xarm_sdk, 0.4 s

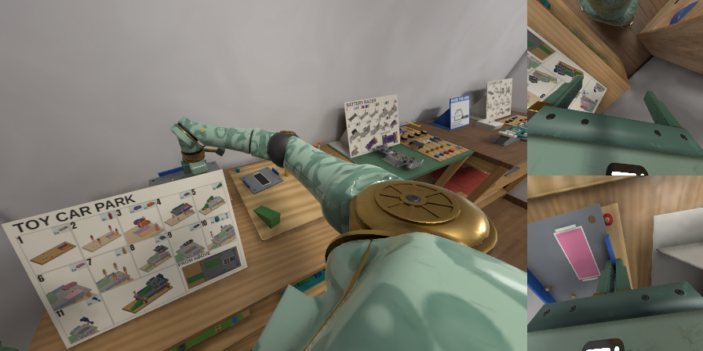R 604 -328 113, 0 0 -100, -90 43 0, 6. L 387 138 263, -1 -1 -100, -1 100 -1, 110. Base. Head -54 39. Camera 143 -70 542, 46 -63 -62, -81 -59 0
right.set_servo_cartesian([604.4, -327.5, 112.9, -179.8, -0.1, -115.5])
right.set_gripper_position(43)
left.set_servo_cartesian([386.9, 138.2, 263.0, -179.7, -0.4, -179.5])
left.set_gripper_position(850)
base.move(0.0, 0.0, 0.0)
head.move(-53.9, 38.5)

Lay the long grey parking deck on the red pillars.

right.set_servo_cartesian([596.2, -320.6, 112.1, -179.4, 0.8, -115.5])
right.set_gripper_position(4)
left.set_servo_cartesian([386.6, 138.2, 263.1, -179.7, -0.4, -179.5])
base.move(0.2, 0.1, 0.0)
